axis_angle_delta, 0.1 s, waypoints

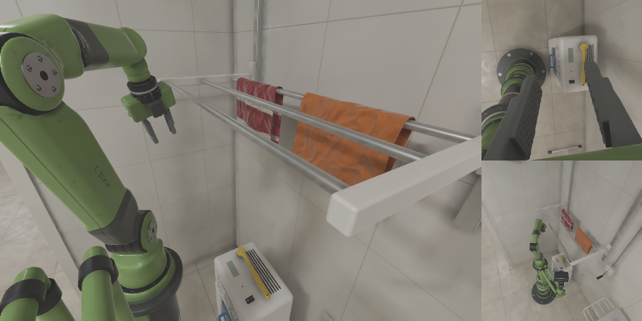R 122 208 1194, 21 28 -94, 94 19 27, 44. Camera 43 -399 1416, 42 78 -46, 88 -47 0

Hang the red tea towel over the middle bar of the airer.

position: 0.0 0.0 3.9; rotation: 0.90 -0.40 0.16 3.4
